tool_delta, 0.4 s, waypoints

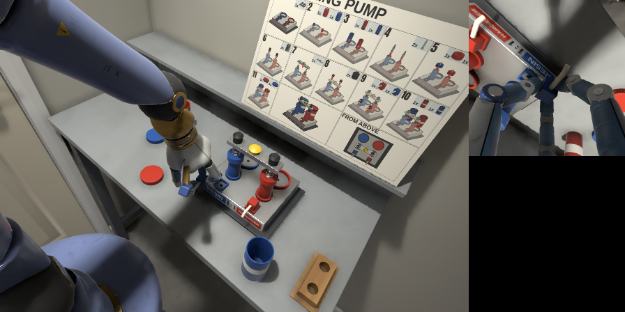R -34 488 383, 22 96 14, -88 14 46, 19, tips 0 -15 146, 15 9 146, -16 9 146. Base. Camera 589, 6 73 68, 100 -8 0

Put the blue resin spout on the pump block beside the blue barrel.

R487486513504503518485t500508497i488493494m513495494 B500500500
